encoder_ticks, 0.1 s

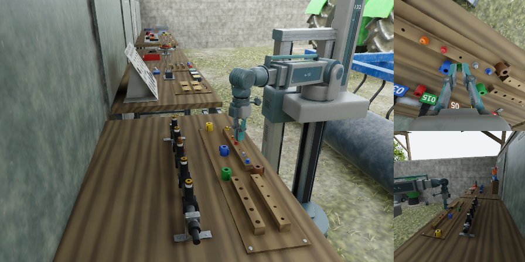R joints 62 95 34 34 0 -95 -1, 297 -464 99, 0 0 -100, 87 49 0, 11. Torso joints 651. Camera 1237 -783 568, -90 15 -41, 16 99 -1
2754,3128,34,34,2049,967,2033,11,651

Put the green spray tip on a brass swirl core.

2779,3181,52,52,2049,914,2032,8,651
